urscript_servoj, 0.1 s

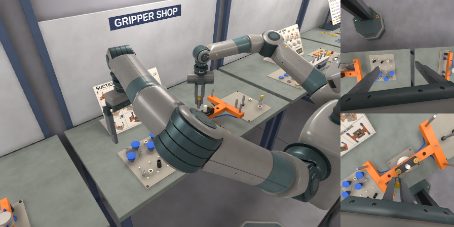R joints 114 12 -106 80 -65 84 109, 645 -13 222, -1 0 -100, -72 -69 1, 17. L joints -23 132 31 88 128 -92 18, 544 472 375, 0 0 -100, 0 100 0, 128. Torso joints 679. Base. Camera 9 785 887, 59 -55 -59, -69 -73 -2
servoj([1.9896, 0.2144, -1.8552, 1.3933, -1.1313, 1.4736, 1.9072]) # right
rq_move(221) # right
servoj([-0.3969, 2.2974, 0.5359, 1.5288, 2.2263, -1.6117, 0.3146]) # left
rq_move(0) # left
set_torso([0.679])
set_base([0.000, 0.000, 0.0000])

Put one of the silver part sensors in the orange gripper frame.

servoj([1.9282, 0.1279, -1.8702, 1.3274, -1.1690, 1.4230, 1.9207]) # right
rq_move(254) # right
servoj([-0.3969, 2.2983, 0.5366, 1.5292, 2.2277, -1.6119, 0.3156]) # left
set_base([0.000, 0.000, -0.0002])
